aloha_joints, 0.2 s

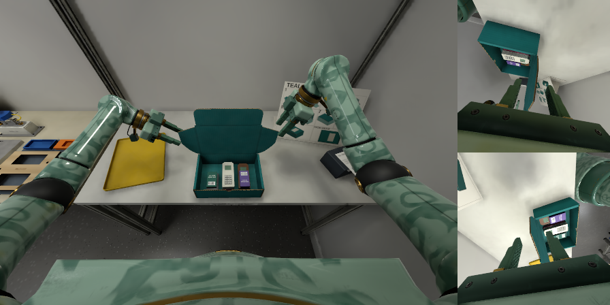R joints 51 23 -26 83 113 -141 2, 525 -192 1099, 2 34 -94, -100 9 1, 50. L joints 44 33 -30 71 125 -101 -44, 524 192 1053, 2 -78 -62, 100 2 2, 50. Torso joints 463. Base. Head 0 52. Camera 106 0 1493, 61 0 -79, 0 -100 0
[0.775, 0.581, -0.532, 1.246, 2.181, -1.765, -0.763, 0.45, 0.899, 0.397, -0.448, 1.455, 1.970, -2.458, 0.028, 0.45, 0.463, 0.000, 0.000, 0.000, -0.004, 0.912]

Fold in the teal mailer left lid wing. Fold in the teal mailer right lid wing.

[0.768, 0.572, -0.531, 1.235, 2.167, -1.755, -0.778, 0.45, 0.870, 0.353, -0.404, 1.418, 1.934, -2.455, -0.122, 0.45, 0.463, 0.000, 0.000, 0.000, -0.001, 0.912]
